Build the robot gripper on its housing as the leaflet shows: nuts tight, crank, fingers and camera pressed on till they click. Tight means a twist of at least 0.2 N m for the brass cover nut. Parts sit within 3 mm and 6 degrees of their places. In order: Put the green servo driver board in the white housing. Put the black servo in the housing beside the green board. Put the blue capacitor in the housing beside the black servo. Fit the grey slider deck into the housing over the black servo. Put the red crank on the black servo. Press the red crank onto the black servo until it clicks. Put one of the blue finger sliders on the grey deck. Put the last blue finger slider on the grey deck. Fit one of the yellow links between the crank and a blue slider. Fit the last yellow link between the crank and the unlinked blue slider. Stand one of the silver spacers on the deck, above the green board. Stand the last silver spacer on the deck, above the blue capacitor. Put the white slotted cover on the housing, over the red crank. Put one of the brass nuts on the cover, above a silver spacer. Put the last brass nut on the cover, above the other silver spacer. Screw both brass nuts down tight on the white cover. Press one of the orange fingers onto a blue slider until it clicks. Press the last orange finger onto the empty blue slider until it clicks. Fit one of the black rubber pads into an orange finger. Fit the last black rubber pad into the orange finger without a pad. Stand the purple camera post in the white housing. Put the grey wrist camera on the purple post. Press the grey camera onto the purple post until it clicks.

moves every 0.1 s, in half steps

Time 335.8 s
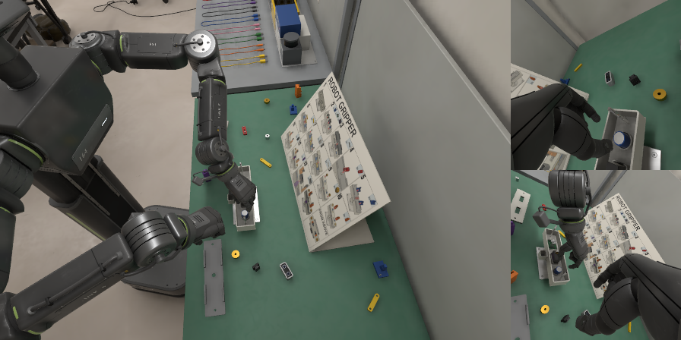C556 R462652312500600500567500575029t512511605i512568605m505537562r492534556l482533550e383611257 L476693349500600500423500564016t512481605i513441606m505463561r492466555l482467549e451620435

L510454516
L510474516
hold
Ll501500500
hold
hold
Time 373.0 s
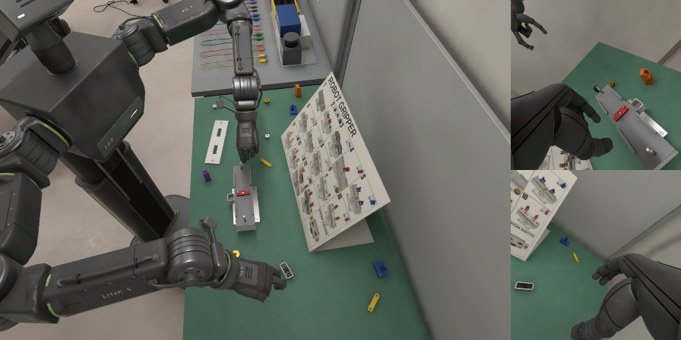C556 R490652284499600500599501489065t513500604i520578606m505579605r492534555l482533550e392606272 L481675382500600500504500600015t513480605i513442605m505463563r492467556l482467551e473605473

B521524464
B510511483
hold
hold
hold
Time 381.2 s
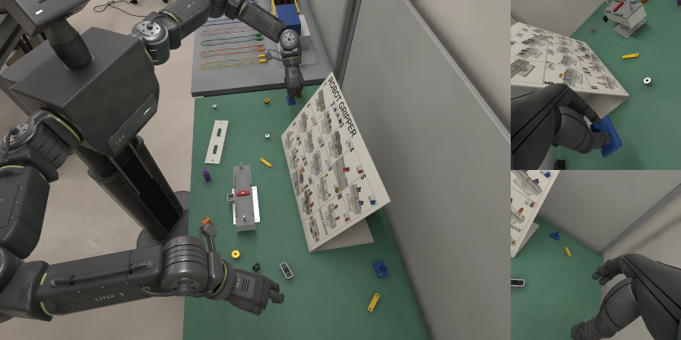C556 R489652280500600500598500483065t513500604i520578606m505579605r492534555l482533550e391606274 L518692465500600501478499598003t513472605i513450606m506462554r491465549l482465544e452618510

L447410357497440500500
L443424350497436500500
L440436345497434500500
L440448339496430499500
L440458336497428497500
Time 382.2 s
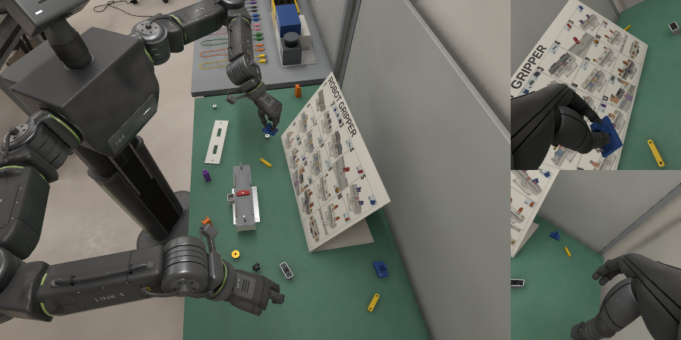C556 R489652279500600500598500482065t513500604i520578606m505579605r492534555l482533550e391606274 L497674408499600501412499548003t513472605i513450606m506462554r491465548l482465544e470622495

Re504500501 L456496388497454500500e614432337
L451502379500452500500e608360280
L450508369501446499500e582326230
L450514360504444496500e543338204
L450522355504444496500e497374204
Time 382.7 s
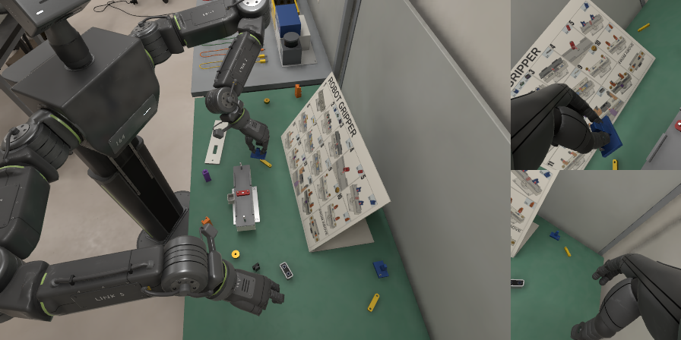C556 R489652279500600500598500482065t513500604i520578606m505579605r492534555l482533550e391606274 L488675384498600499402498518003t513472605i513450606m506462554r491465548l482465544e489603455

L446534350503450497500e459416217
L443546353500458497500e430448239
L447558369500470497500t502490497i501508497e425486285
L456566391e446532348
L469564424e474566410
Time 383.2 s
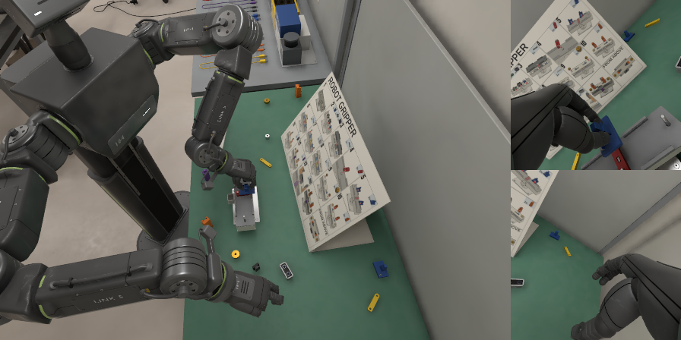C556 R489652279500600500598500483065t513500604i520578606m505579605r492534555l482533550e391606274 L480683359500600501400500492003t513472605i513450606m506462554r491465548l482465544e479593408

L481558456e498576459
L489542480e507562484
L494528494
hold
L497506500
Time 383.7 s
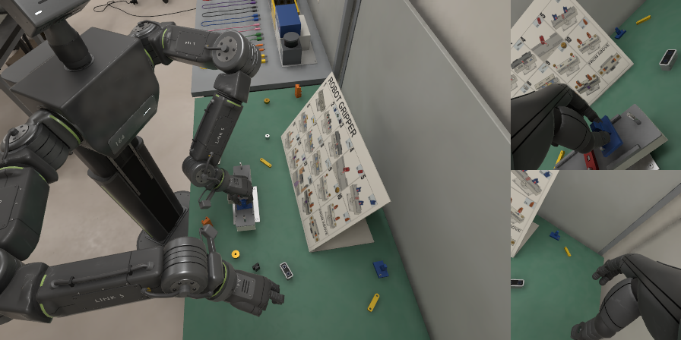C556 R489652279500600500598500483065t513500604i520578606m505579605r492534555l482533550e391606274 L477692351500600501400500490003t514472605i513450606m506462554r491465548l482465544e479603403

hold
hold
L499500504
hold
L499500504
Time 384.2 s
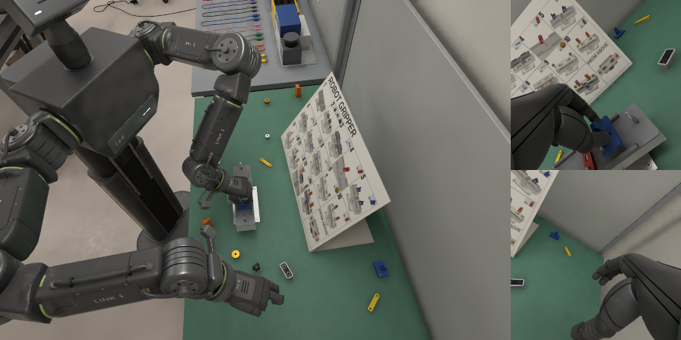C556 R489652279500600500598500482065t513500604i520578606m505579605r492534555l482533550e391606274 L477693351500600500400500491003t514472605i513450606m506462554r491465548l482465544e479603403

L497504503499504501500
L496508504500506503500
L496510504500508503500
L499510504
L499510504
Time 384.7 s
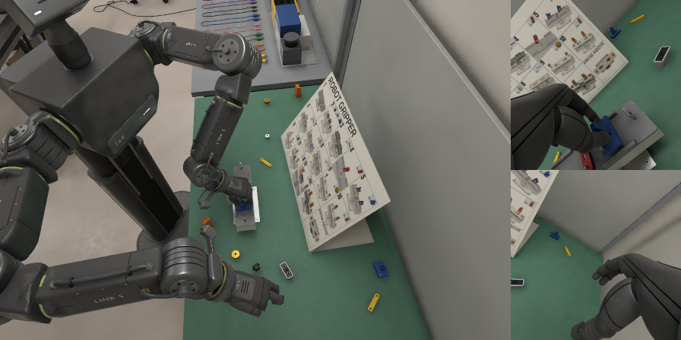C556 R489652279500600500598500482065t513500604i520578606m505579605r492534555l482533550e391606274 L476694351499600500400499494003t514472605i513450606m506462554r491465548l482465544e480604403

L499510504
L499510504
L499508501
L499508501
L499508501
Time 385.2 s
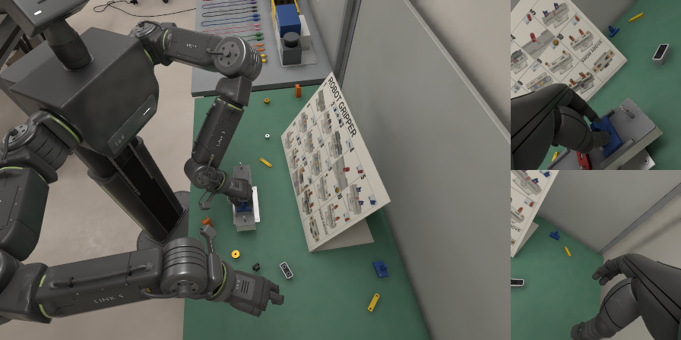C556 R489652279500600500598500483065t513500604i520578606m505579605r492534555l482533550e391606274 L476696351499600500400499494003t514472605i513450606m506462554r491465548l482465544e480606403

L499508504
L499508504t500491497
hold
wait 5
L500500506
hold
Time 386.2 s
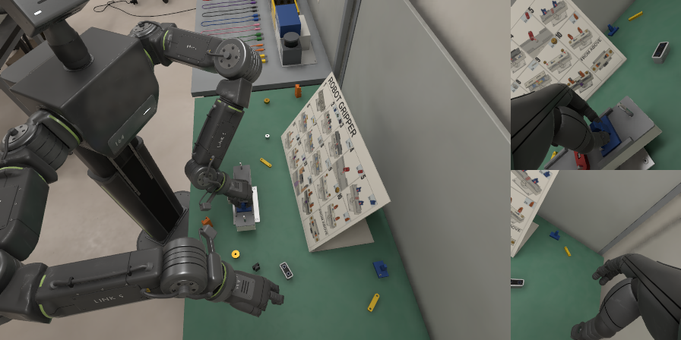C556 R489652279500600500598500482065t513500604i520578606m505579605r492534555l482533550e391606274 L476698352499600500400499494003t513471604i513449606m506462554r491465548l482465544e480607403

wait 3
Lt500496499i501504499
Lt500501500i500499500
hold
Lt500501500i500498500
Lt500502500i499498500
Lt500503500i499497500
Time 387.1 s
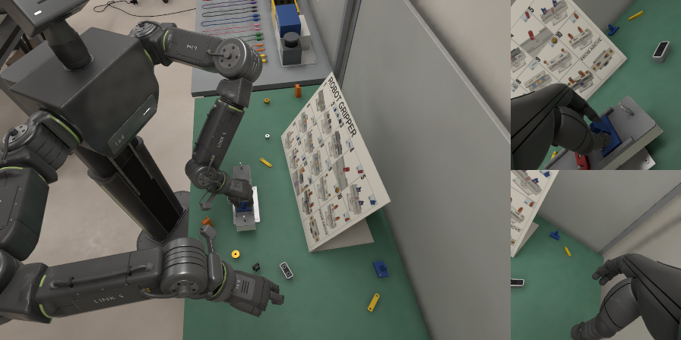C556 R489652279500600500598500483065t513500604i520578606m505579605r492534555l482533550e391606274 L476698352499600500400499494007t513474605i513447606m506462554r491465548l482465544e480607403

L499494501t500504500i500496500m500501503r500501502l500500501
L499486501r500502503l500500503
L499474501m500502504r500501505
L499462504m500501504l500500502e496472501
L499446504m500501503r500499503l501502503e487444499
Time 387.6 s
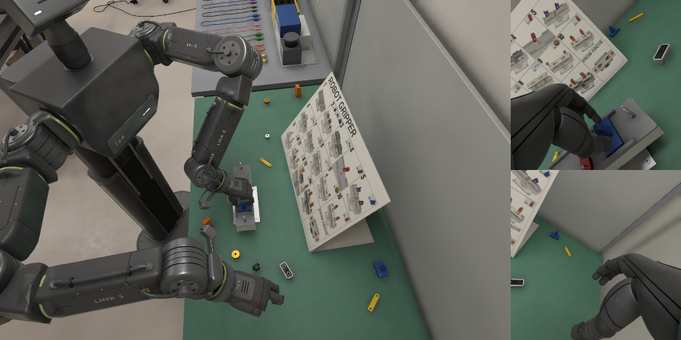C556 R489652279500600500598500483065t513500604i520578606m505579605r492534555l482533550e391606274 L476695352499600500400499494011t513478605i513443606m506464559r491467553l482465547e480605404

L500434506m500500502r500500502e484430501
L499442513m500500502
L497458520r500500501l500500501
L497478520m500499501
hold
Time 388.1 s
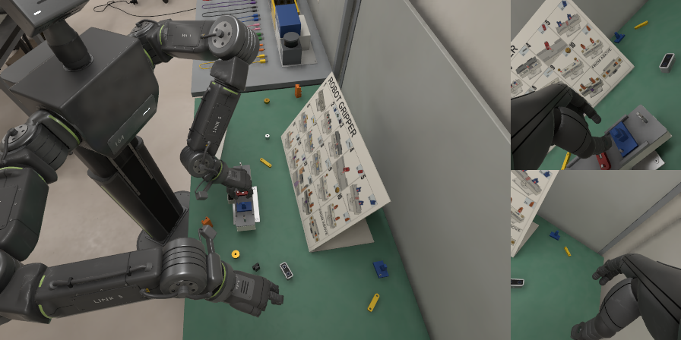C556 R489652279500600500598500482065t513500604i520578606m505579605r492534555l482533550e391606274 L476686354499600500400499494011t513478605i513443606m506464562r492467555l482467550e479595406

hold
hold
hold
Rt500499500i500501500m500499500
Rt500497500i498503500m499490499
Rt500493500i496507499m499468485
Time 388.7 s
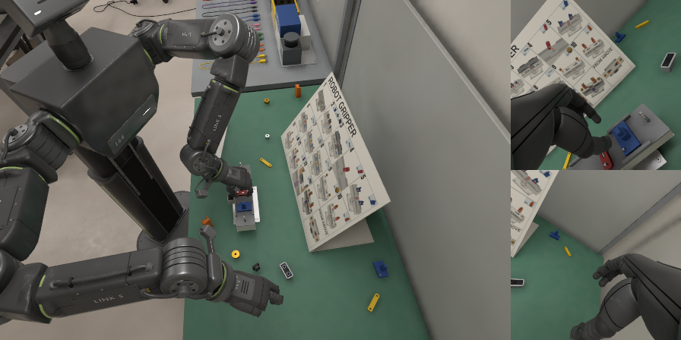C556 R489652279500600500598500482065t513498604i519581605m505571604r492534555l482533550e391606274 L476685354499600500400499494012t513478605i513443606m506464562r492466556l482467550e479594406

Rt500491500i494508499m500463469
Rt500493499i495507498m501474464
Ri497503499m501489477
hold
Rt500499500m500499494
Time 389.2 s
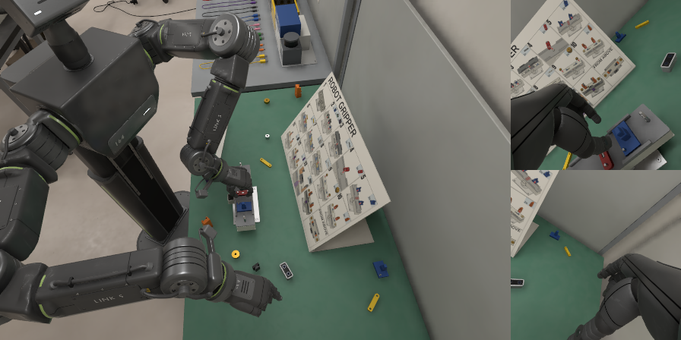C556 R489652279500600500598500483059t513490603i513587605m505536566r492534555l482533550e391606274 L476686354499600500400499494012t513478605i513443606m506464562r492466556l482467550e479594406

hold
hold
R497504517501502499500t500503501i500496501 L516492518
R497514531504504499500t500509502i500491501 L533484535
R496536547508510497500t500513501i500488500 L560476562e523472571
